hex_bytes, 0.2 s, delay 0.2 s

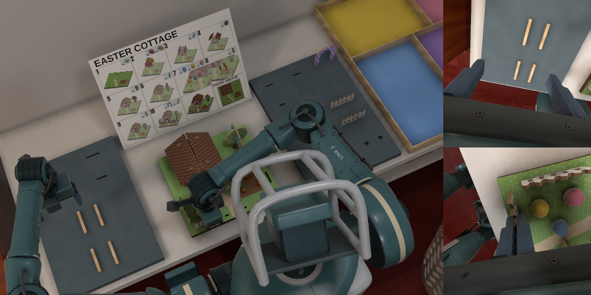R -100 1564 620, 0 100 1, -42 -1 91, 3. L -457 1397 588, 0 100 0, 91 0 41, 90. Base. Camera 1614, -4 88 47, 100 4 0

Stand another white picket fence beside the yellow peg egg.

80881783F800800800FFF8008008008008008002F1800800800
